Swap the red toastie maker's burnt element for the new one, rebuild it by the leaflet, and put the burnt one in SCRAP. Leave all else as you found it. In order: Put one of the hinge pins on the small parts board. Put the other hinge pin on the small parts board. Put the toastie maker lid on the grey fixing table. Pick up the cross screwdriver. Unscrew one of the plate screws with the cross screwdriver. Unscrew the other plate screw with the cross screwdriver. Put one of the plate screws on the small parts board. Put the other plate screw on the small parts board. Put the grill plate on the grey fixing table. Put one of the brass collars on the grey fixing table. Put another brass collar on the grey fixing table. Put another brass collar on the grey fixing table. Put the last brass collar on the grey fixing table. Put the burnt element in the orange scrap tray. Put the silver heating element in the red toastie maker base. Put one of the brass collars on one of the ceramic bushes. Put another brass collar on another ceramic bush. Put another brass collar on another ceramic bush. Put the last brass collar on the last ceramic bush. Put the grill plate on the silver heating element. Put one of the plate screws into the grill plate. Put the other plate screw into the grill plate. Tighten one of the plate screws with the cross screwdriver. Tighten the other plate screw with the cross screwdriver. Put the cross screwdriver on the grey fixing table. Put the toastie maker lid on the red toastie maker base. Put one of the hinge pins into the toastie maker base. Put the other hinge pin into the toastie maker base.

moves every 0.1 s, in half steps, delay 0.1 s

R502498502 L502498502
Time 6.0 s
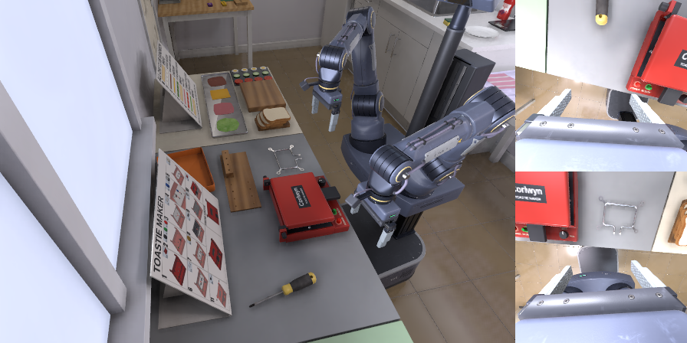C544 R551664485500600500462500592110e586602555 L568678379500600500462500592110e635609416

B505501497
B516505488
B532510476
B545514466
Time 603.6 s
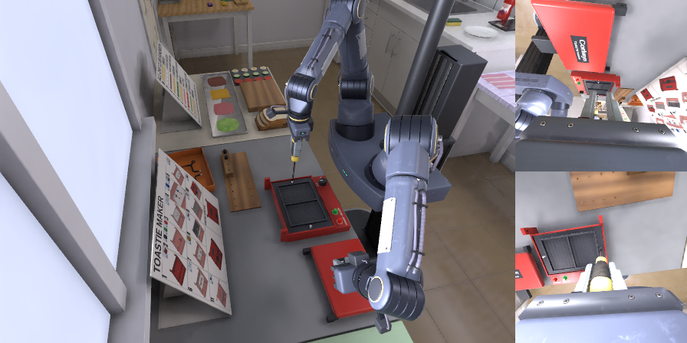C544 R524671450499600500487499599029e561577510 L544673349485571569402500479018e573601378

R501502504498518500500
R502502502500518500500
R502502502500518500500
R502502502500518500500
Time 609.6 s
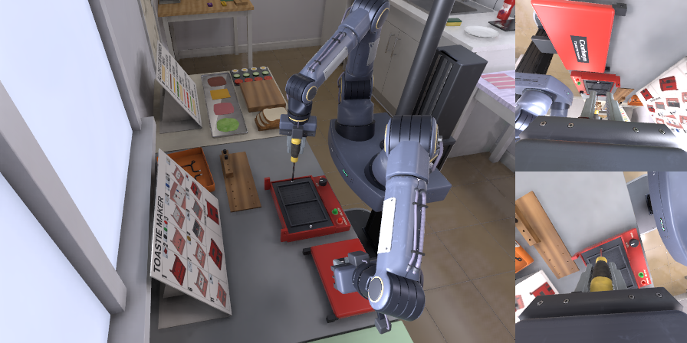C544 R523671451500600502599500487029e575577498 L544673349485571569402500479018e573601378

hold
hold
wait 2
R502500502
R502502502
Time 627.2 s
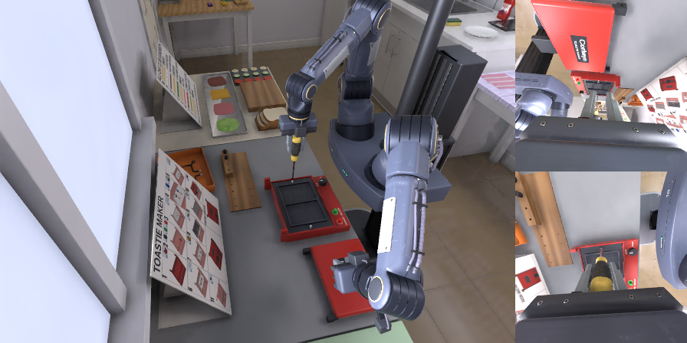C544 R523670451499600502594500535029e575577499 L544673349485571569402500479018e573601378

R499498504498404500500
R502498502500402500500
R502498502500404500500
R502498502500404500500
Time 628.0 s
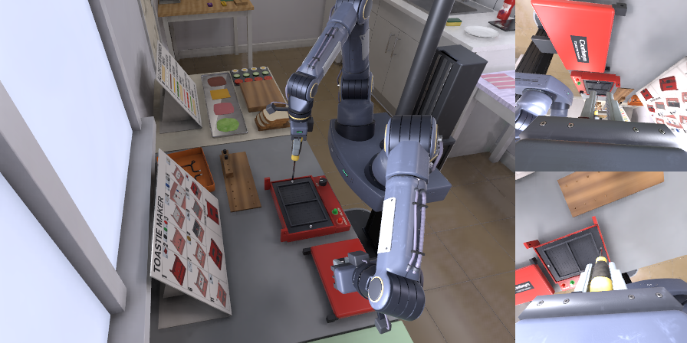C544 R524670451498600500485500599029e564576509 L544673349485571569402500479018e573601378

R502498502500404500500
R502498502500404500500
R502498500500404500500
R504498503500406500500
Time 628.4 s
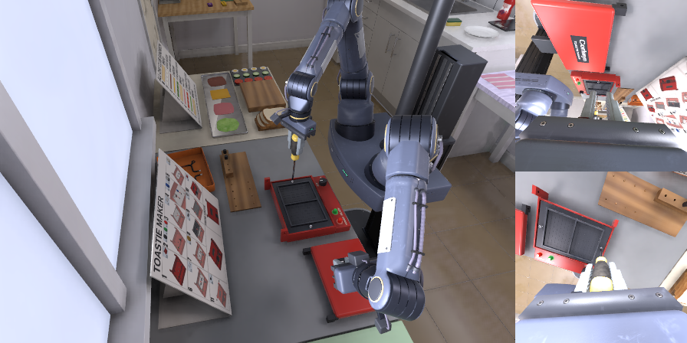C544 R524670451499600499427500568029e559577513 L544673349485571569402500479018e573601378

R504498503500404500500
R504498503500404500500e480506511
R502498502500404500500e481506509
R502498500500404500500e478506511
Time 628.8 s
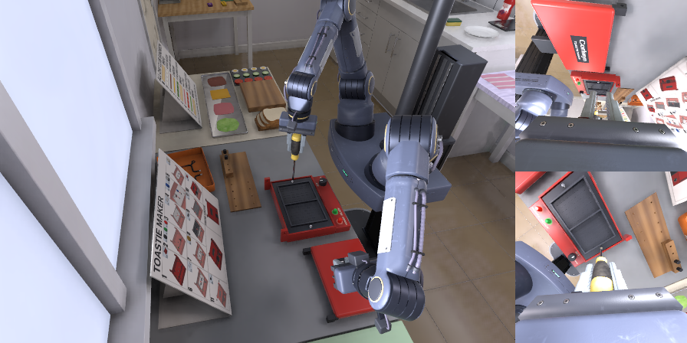C544 R524670451500600499400500505029e554578516 L544673349485571569402500479018e573601378

R501498504498406500500e476508511
R501500506498404500500
R502500502500402500500
R500498502500402500500
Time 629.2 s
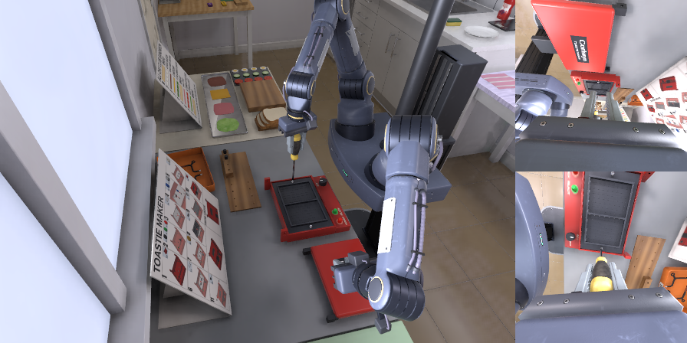C544 R524670452501600499419501441029e549579519 L544673349485571569402500479018e573601378

R500498500500426500500
R502498502500460500500
hold
hold
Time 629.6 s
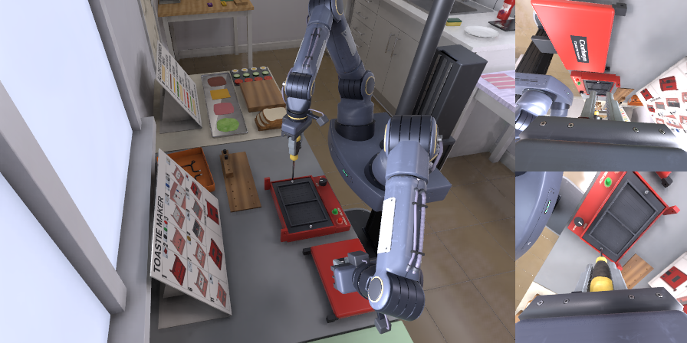C544 R524670451502600500444501417029e547581519 L544673349485571569402500479018e573601378

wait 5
R502500502
hold
hold
hold
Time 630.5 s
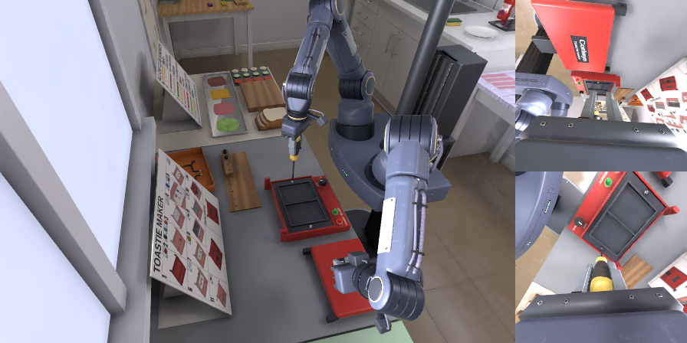C544 R524670451502600500443501418029e547581519 L544673349485571569402500479018e573601378

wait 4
R502500502
R502504502
R502504502
R502504502
R502504502
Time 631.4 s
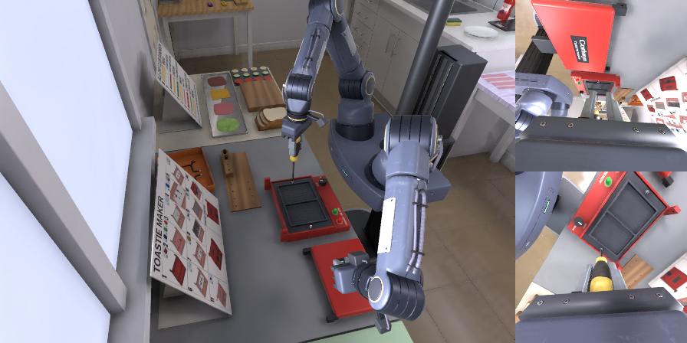C544 R524671451502600500443501418029e547581519 L544673349485571569402500479018e573601378

R502504502
hold
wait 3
R502504502
hold
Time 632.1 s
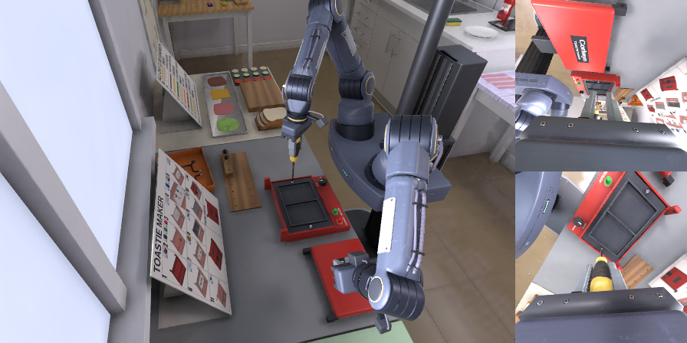C544 R524671451502600500443501418029e546581519 L544673349485571569402500479018e573601378

hold
R502506502
hold
R501506504498512500500
R501506504498536500500
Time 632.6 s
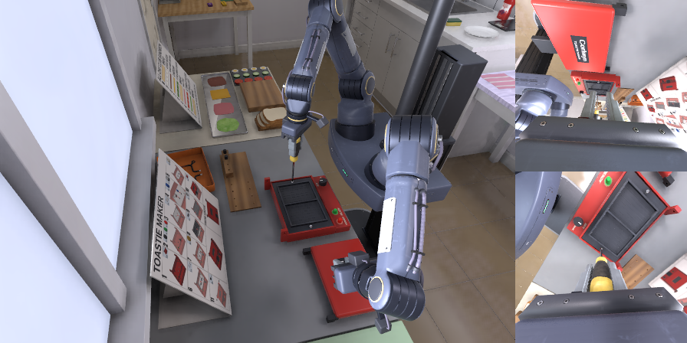C544 R524671451502600500441501419029e546581519 L544673349485571569402500479018e573601378

R502506502500554500500
R502506502500560500500
R502506502500562500500
R502506502500564500500
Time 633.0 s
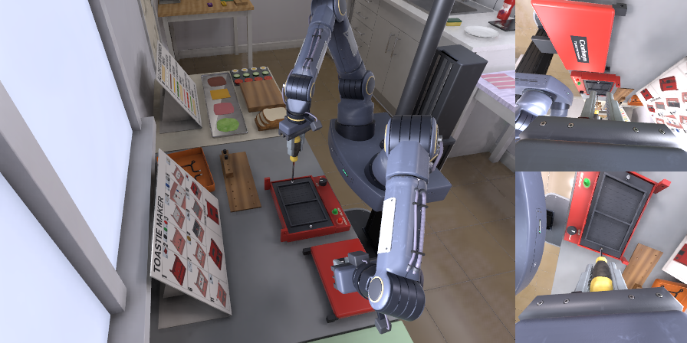C544 R524671451502600499414501449029e549580518 L544673349485571569402500479018e573601378

R502506502500562500500
R502506502500562500500
R502506502500560500500
R502506502500560500500
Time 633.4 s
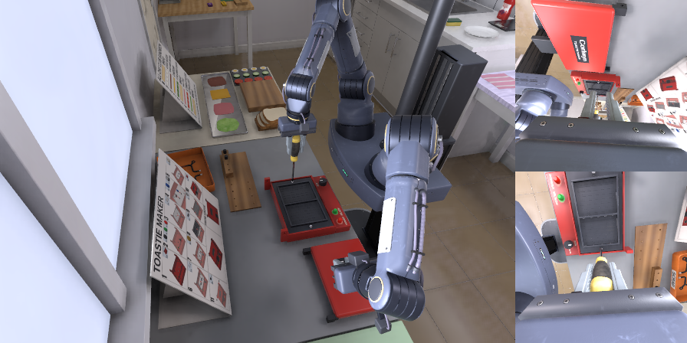C544 R524671451501600499401501489029e552578516 L544673349485571569402500479018e573601378

R502506502500562500500
R502506502500564500500
R502506502500564500500
R504506503500564502500
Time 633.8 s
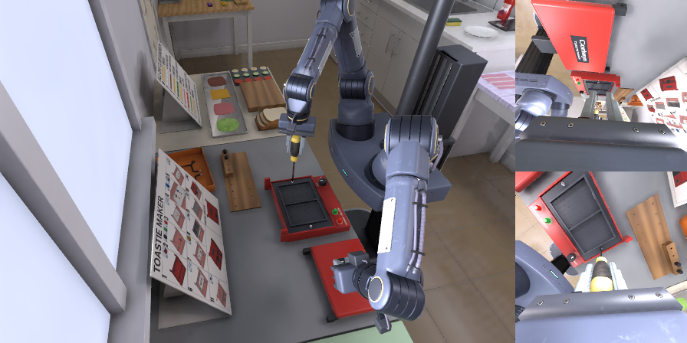C544 R524671451500600499405501532029e555578514 L544673349485571569402500479018e573601378

R504506503500562502500
R502506502500562500500
R501506504498562500500
R502506502500562500500
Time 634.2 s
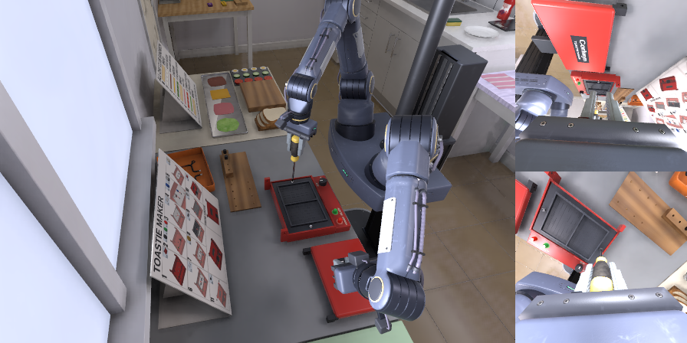C544 R524671451499600499428500569029e559577512 L544673349485571569402500479018e573601378

R502506502500562500500
R502506502500562500500
R501506506498564500500
R502506502500562500500
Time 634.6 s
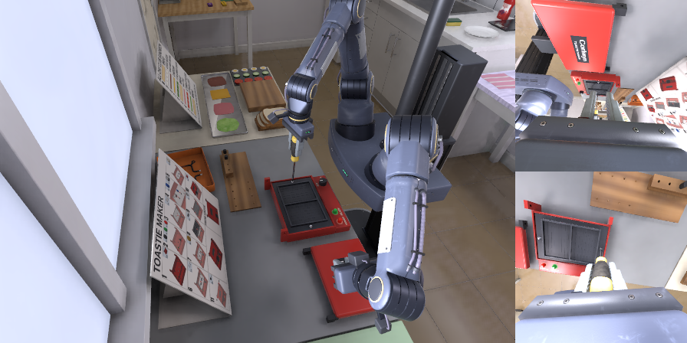C544 R524671451499600499463500593029e562576510 L544673349485571569402500479018e573601378

R502506502500562500500
R502506502500562500500
R502506502500562500500
R502506502500564500500
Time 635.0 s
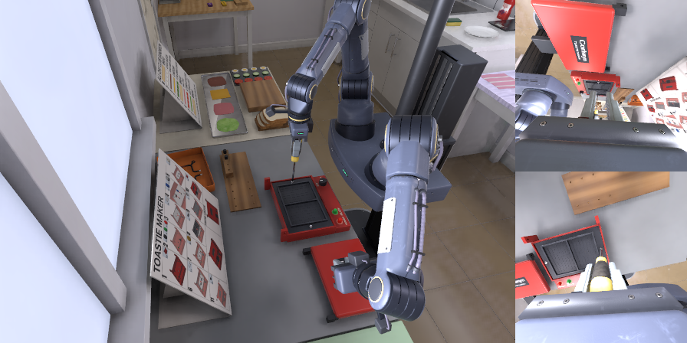C544 R524671451499600500506500600029e565576507 L544673349485571569402500479018e573601378

R501506504500562500500
R504506503500562502500
R504506503500562502500
R502506502500562500500
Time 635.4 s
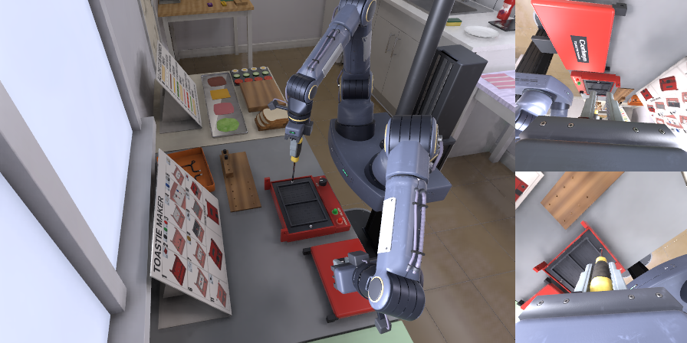C544 R524671451498600501548500588029e568576504 L544673349485571569402500479018e573601378

R502506502500562500500
R502506502500562500500
R502506502500564500500
R502506502500562500500
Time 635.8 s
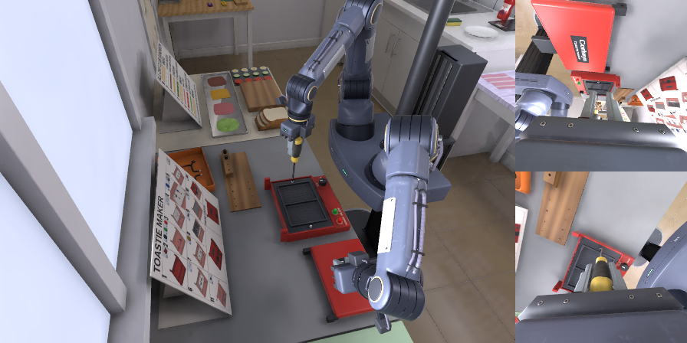C544 R523671451499600501580500560029e571576501 L544673349485571569402500479018e573601378

R501506504500562500500
R504506503500562502500
R504506503500562502500
R504506503500562502500
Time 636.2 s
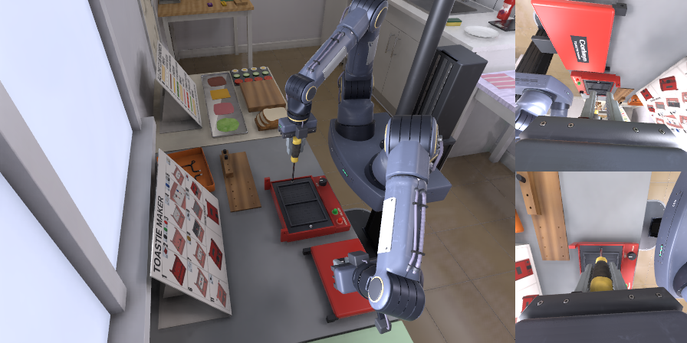C544 R523672451499600502598500520029e575577498 L544673349485571569402500479018e573601378

R502506502500562500500
R502506502500562500500
R501506504500562500500
R501506504500562500500
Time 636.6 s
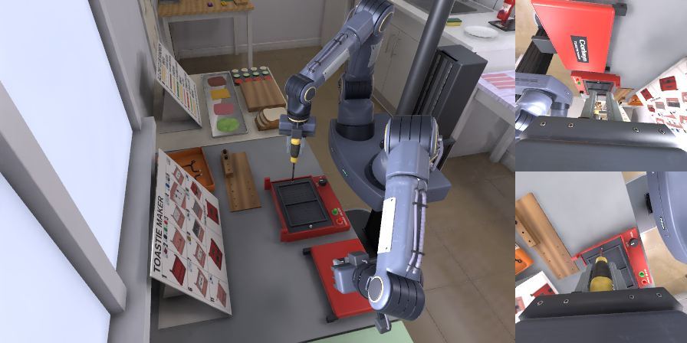C544 R523672451500600502597500478029e578578495 L544673349485571569402500479018e573601378

R501506504500562500500
R502506502502562500500
R506500501502548502500
R505496505500520502500
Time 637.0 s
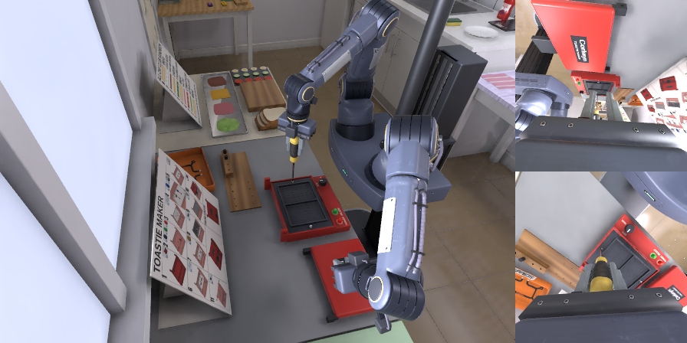C544 R523672451501600501581500441029e581580491 L544673349485571569402500479018e573601378

R501496504500500500500
R499496504500492498500
R502498500502492500500
R504496501
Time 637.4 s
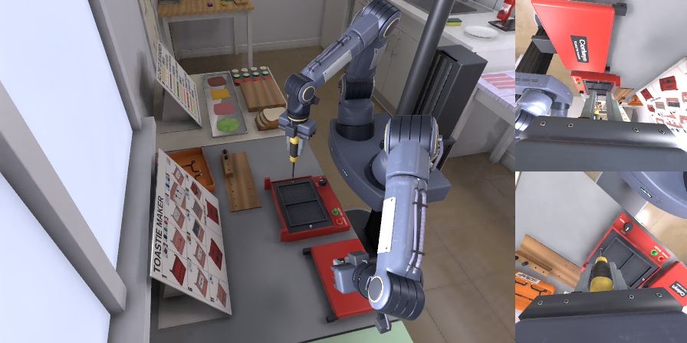C544 R523671451501600501582500443029e581579492 L544673349485571569402500479018e573601378

R504494503
R502492502
hold
R502496502
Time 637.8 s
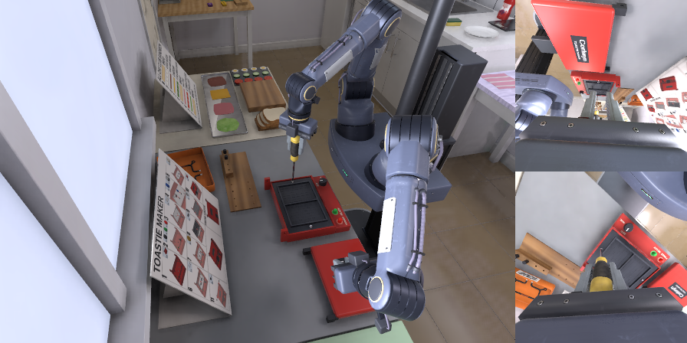C544 R524670451501600502582501443029e582579492 L544673349485571569402500479018e573601378

hold
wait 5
R502498502500480500500
R502498502500444500500
R499498504498416500500
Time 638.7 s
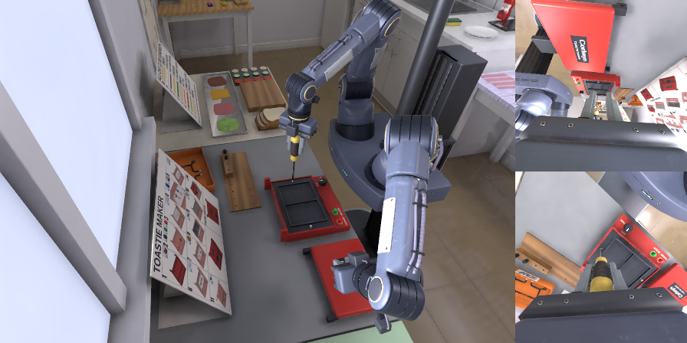C544 R524670451500600502587501451029e580578493 L544673349485571569402500479018e573601378

R501498504498404500500
R502498502500406500500
R502498502500404500500
R502498500500404500500
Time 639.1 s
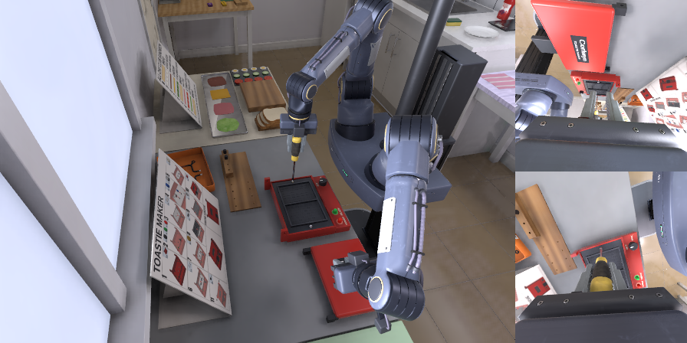C544 R524670451499600502599500515029e575577499 L544673349485571569402500479018e573601378

R499498504498402500500
R502498500500404500500
R502498502500404500500
R502498500500406500500
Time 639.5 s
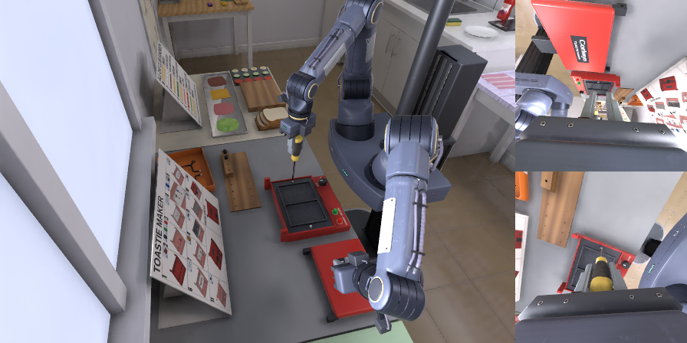C544 R524670451499600501566500575029e569576504 L544673349485571569402500479018e573601378

R502500502500404500500
R502500502500404500500
R502498502500404500500
R501496504498404500500
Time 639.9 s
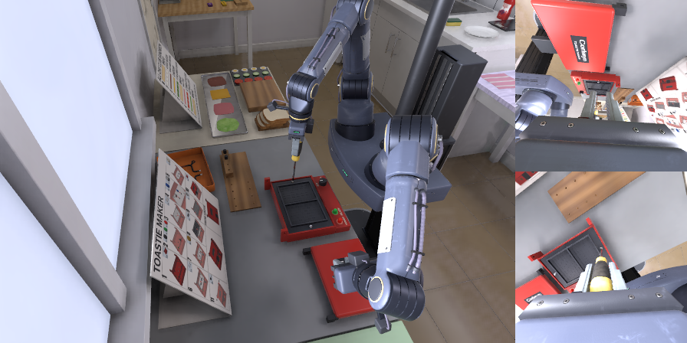C544 R524670451498600500504500600029e564576509 L544673349485571569402500479018e573601378

R502498502500406500500
R502498502500404500500
R502498502500402500500
R502498502500404500500
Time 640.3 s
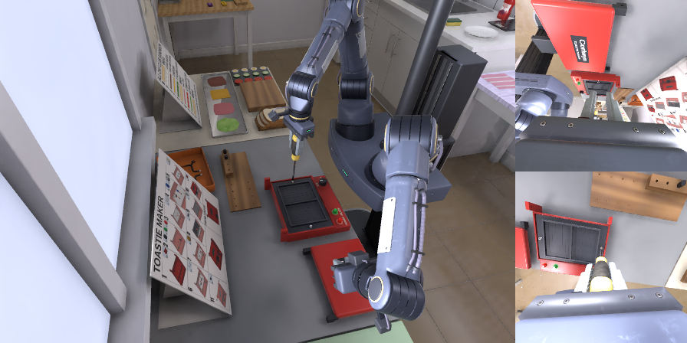C544 R524670451499600499440500580029e559576513 L544673349485571569402500479018e573601378

R502500502500404500500
R502498502500406500500
R502498502500402500500
R502498500500404500500
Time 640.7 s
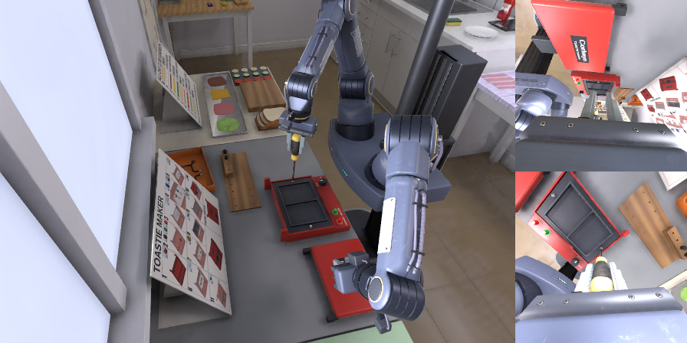C544 R524670451500600499403500525029e554578516 L544673349485571569402500479018e573601378

R502498500500404500500e481508507
R502498502500402500500
R502500502500404500500
R501500506498404500500
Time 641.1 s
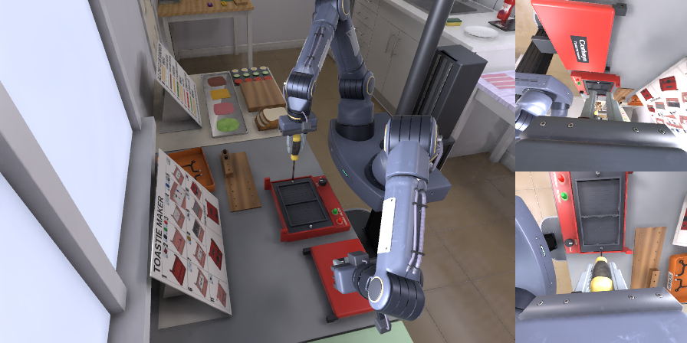C544 R524670451501600499410501457029e549580518 L544673349485571569402500479018e573601378

R501500506498406500500
R502498502500424500500
R502498502500460500500
R502498502
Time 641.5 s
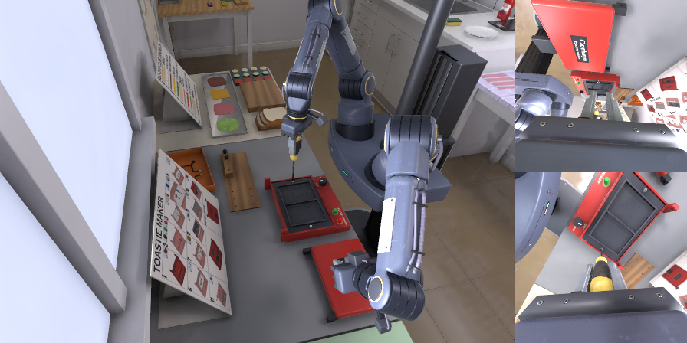C544 R524670451502600500448501415029e546581520 L544673349485571569402500479018e573601378

hold
R502498502500500500500
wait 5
R502498500
hold
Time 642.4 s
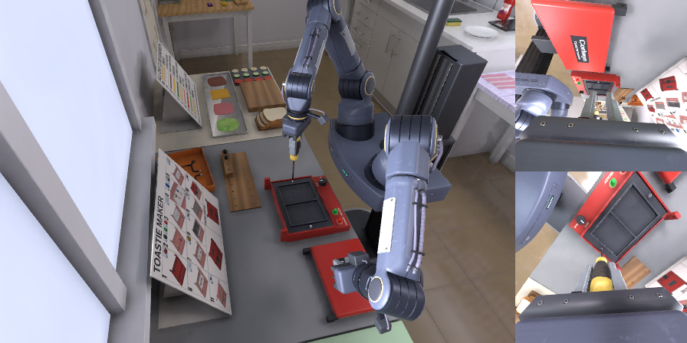C544 R524670452502600499449501414029e546581520 L544673349485571569402500479018e573601378

hold
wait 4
R500500502
R500502502
R499504504
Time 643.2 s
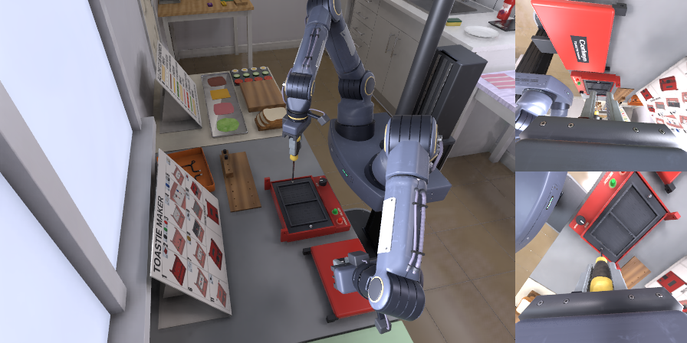C544 R524670451502600499449501414029e545581520 L544673349485571569402500479018e573601378

R501504504
R502504502
R502504502
R502504502
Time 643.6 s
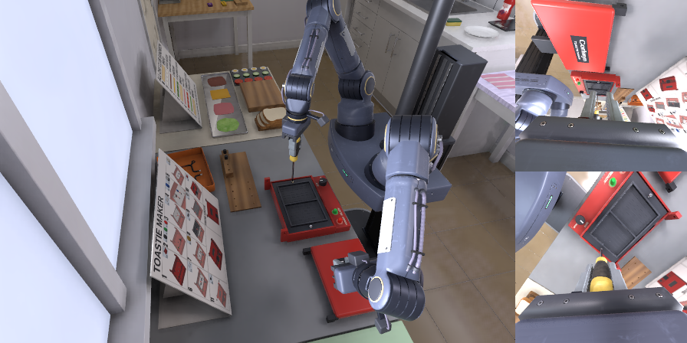C544 R524671451502600499449501414029e545582520 L544673349485571569402500479018e573601378

hold
hold
hold
hold
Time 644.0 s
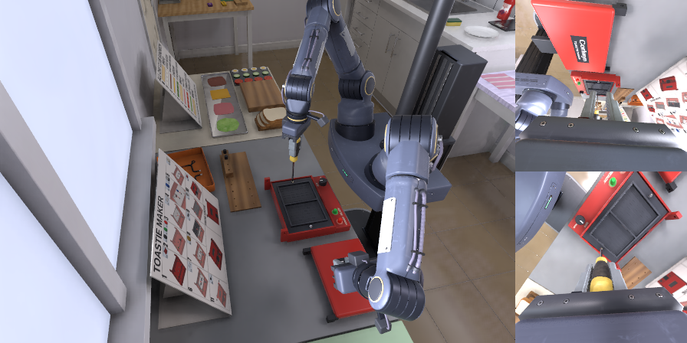C544 R524672451502600500449501414029e545582520 L544673349485571569402500479018e573601378

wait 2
R502504502
R502506502
hold
R502506502500512500500
R502506502500536500500
R504506503500554502500
R504506503500560502500
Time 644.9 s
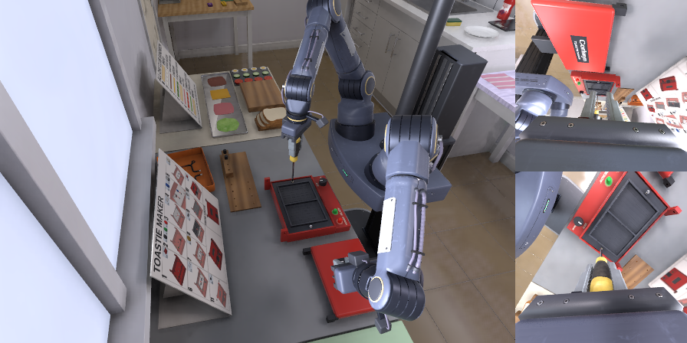C544 R524672451502600500436501423029e546581519 L544673349485571569402500479018e573601378

R502506502500562500500
R502506502500562500500
R501506506498562500500
R501506506498562500500
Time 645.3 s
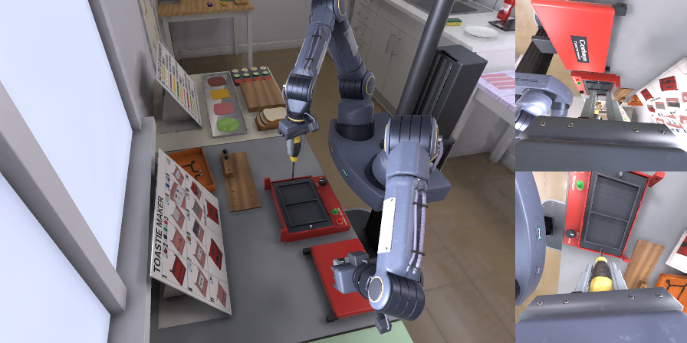C544 R524672451501600499410500457029e550579518 L544673349485571569402500479018e573601378

R502506502500562500500
R502506500502562500500
R502506502500560500500
R502506502500562500500
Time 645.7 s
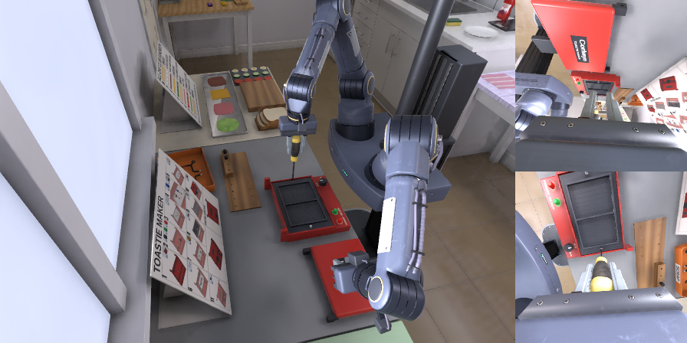C544 R524672451500600499400500499029e553578516 L544673349485571569402500479018e573601378

R502506502500562500500
R502506502500562500500
R502506502500562500500
R502506502500564500500
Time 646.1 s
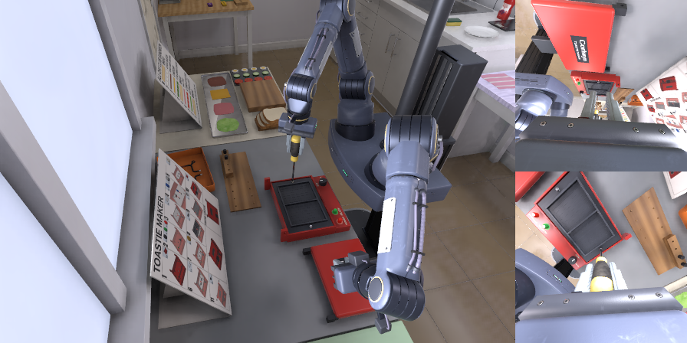C544 R524672451500600499409500541029e556577514 L544673349485571569402500479018e573601378

R502506502500564500500
R501506506498562500500
R502506502500562500500
R502506502500562500500
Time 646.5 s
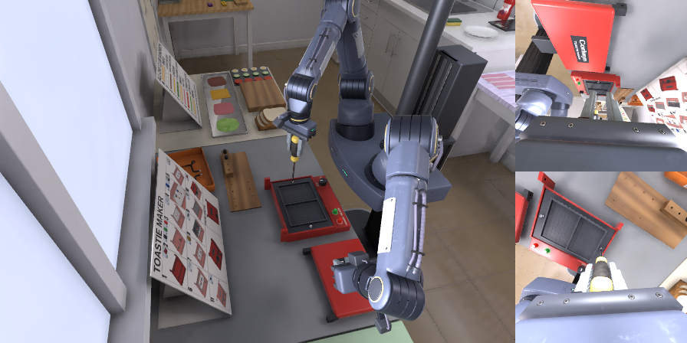C544 R524672451499600498434501575029e559577512 L544673349485571569402500479018e573601378

R502506502500564500500
R502506502500562500500
R502506502500562500500
R506506503500562502500
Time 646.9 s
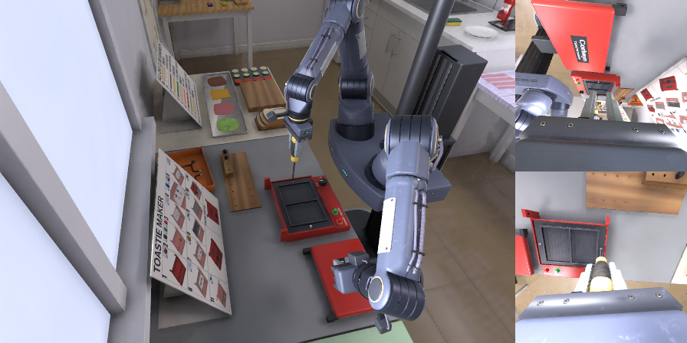C544 R524672451499600500472500596029e562576509 L544673349485571569402500479018e573601378

R506506503500562502500
R502506502500560500500
R499506504498562498500
R501506504498562500500
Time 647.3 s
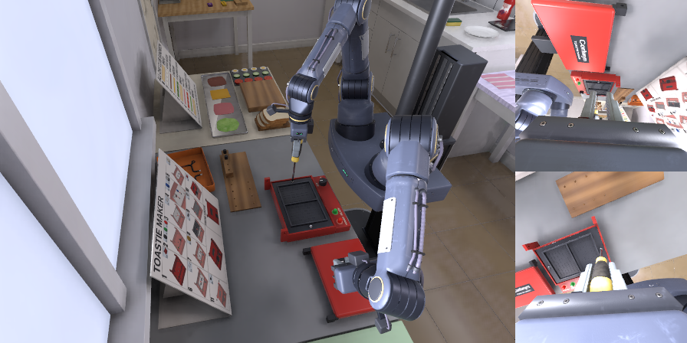C544 R524672451499600500515500599029e565576507 L544673349485571569402500479018e573601378

R502506502500562500500
R502506502500562500500
R502506502500562500500
R506506503500564502500
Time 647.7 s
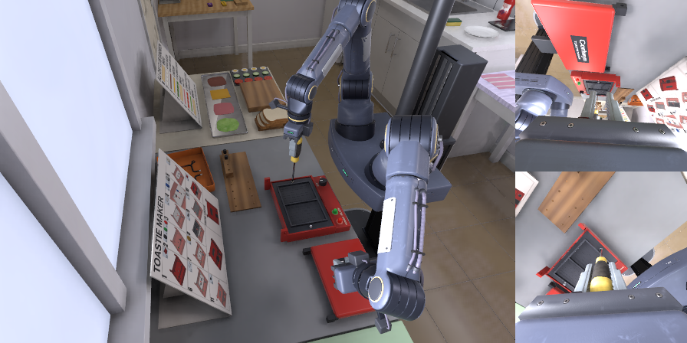C544 R523672451499600501555500583029e568576504 L544673349485571569402500479018e573601378

R506506503500562502500
R502506502500562500500
R502506502500562500500
R502506502500562500500
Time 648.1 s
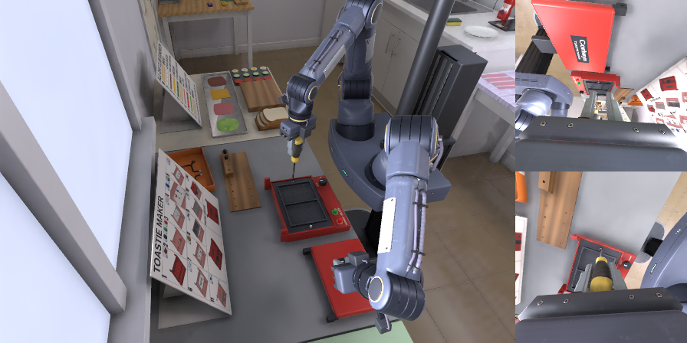C544 R523672451499600501585500552029e572576501 L544673349485571569402500479018e573601378

R502506502500562500500
R502506502500562500500
R501506504500564500500
R505506505500562502500
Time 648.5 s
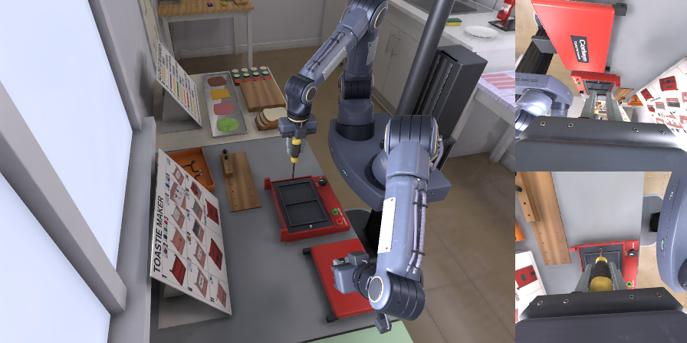C544 R523672451500600502599500511029e575577498 L544673349485571569402500479018e573601378

R505506505500562502500
R503506505500562500500
R499506504500562498500
R504506501502562500500
